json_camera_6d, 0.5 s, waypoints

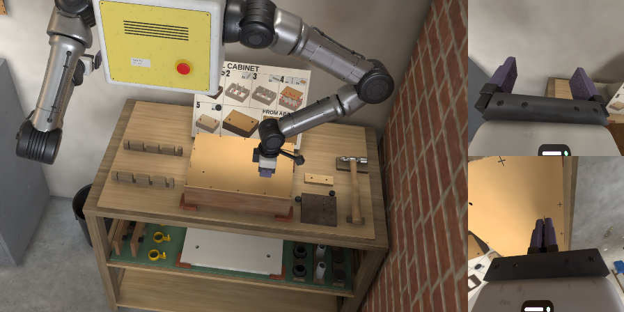R 103 53 1639, -5 68 73, -11 72 -69, 2. L -505 -343 1698, 5 -56 83, 99 15 4, 94. Base. Camera 1416, 5 -69 -73
{"right": {"position": [0.103, 0.053, 1.639], "rotation": [0.993, 0.114, -0.038, -0.109, 0.720, -0.686], "gripper": 0.002}, "left": {"position": [-0.505, -0.343, 1.698], "rotation": [0.151, -0.817, -0.557, 0.987, 0.155, 0.041], "gripper": 0.094}, "base": [0.000, 0.000, 0.000]}

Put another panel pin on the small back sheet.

{"right": {"position": [-0.047, 0.055, 1.630], "rotation": [0.993, 0.114, -0.038, -0.109, 0.719, -0.686], "gripper": 0.000}, "left": {"position": [-0.505, -0.343, 1.698], "rotation": [0.151, -0.816, -0.557, 0.987, 0.155, 0.040], "gripper": 0.094}, "base": [0.000, 0.000, 0.000]}
